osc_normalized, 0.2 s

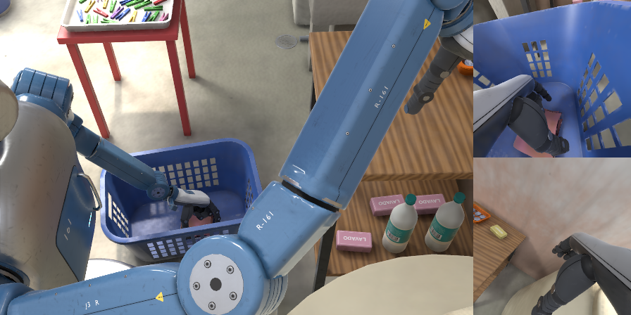R 862 24 1228, 0 0 -100, 100 0 0, 136, tips 21 -16 175, 30 148 177, 6 149 178, -18 150 173, -40 147 146. L 315 495 69, 12 -38 -92, -84 -53 11, 74, tips 21 -1 177, 21 -131 178, 9 -62 105, -14 -57 94, -30 -55 84. Camera 538 -541 1830, -4 61 -79, 100 1 -5

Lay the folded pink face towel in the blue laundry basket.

[0.000, 0.000, 0.000, 0.000, 0.000, 0.000, -1.00, 0.000, 0.000, 0.000, 0.000, 0.000, 0.000, 0.000, 0.000, 0.000, 0.000, 0.000, 0.000, 0.000, 0.000, 0.000, -0.011, -0.001, 0.004, 0.036, 0.024, -0.091, -0.09, 0.000, 0.000, 0.000, 0.000, 0.000, 0.000, 0.000, 0.000, 0.000, 0.000, 0.000, 0.000, 0.000, 0.000, 0.000]
